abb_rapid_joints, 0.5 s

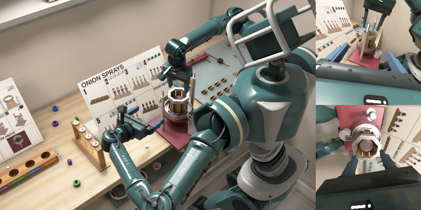R joints 110 -6 -93 86 -74 95 -18, 371 90 208, 9 -16 -98, 94 33 3, 63. L joints 131 113 -135 119 -30 65 -82, 327 282 203, 25 -95 -21, -97 -25 0, 109. Torso joints 396. Base. Camera -398 806 1057, 58 -46 -67, -64 -77 -3
T_ROB_R: MoveAbsJ [110.3,-5.8,-93.4,86.1,-74.4,95.2,-18.3], vmax, fine, tool0;
T_ROB_R: g_MoveTo 63.2;
T_ROB_L: MoveAbsJ [131.1,112.9,-134.5,118.7,-29.9,65.1,-81.9], vmax, fine, tool0;
T_ROB_L: g_MoveTo 108.5;
Set_torso [396.1];
Set_base [0.0,0.0,0.0];

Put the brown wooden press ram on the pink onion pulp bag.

T_ROB_R: MoveAbsJ [112.1,3.9,-90.2,84.2,-70.3,97.8,-16.1], vmax, fine, tool0;
T_ROB_R: g_MoveTo 66.5;
Set_base [0.0,-0.1,0.0];
